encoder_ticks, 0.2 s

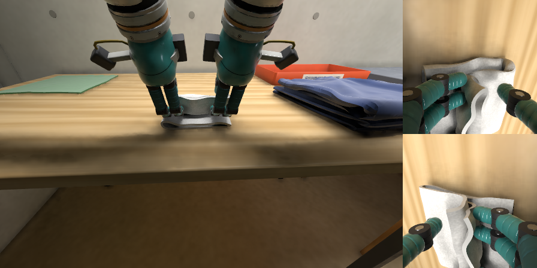R joints 100 49 -79 125 -133 84 101, 487 -37 42, 54 10 -84, -84 1 -54, 33, tips 0 -39 146, 12 11 146, -12 11 147. L joints 100 50 -80 127 47 -86 -74, 485 58 42, 54 -5 -84, 84 8 54, 33, tips 0 38 146, 12 -11 147, -12 -11 147. Torso joints 404. Base. Head 0 32. Camera 188 0 153, 85 0 -53, 0 -100 0
3180,2600,1148,3473,534,3007,3198,33,0,-39,146,12,11,146,-12,11,147,3185,2621,1137,3490,2588,1067,1205,33,0,38,146,12,-11,147,-12,-11,147,404,0,0,2048,2049,2413

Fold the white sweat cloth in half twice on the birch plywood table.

3176,2597,1146,3494,522,3028,3221,33,0,-39,146,12,11,146,-12,11,146,3183,2624,1136,3511,2585,1055,1219,32,0,38,146,12,-11,146,-12,-11,146,404,0,0,2048,2049,2413
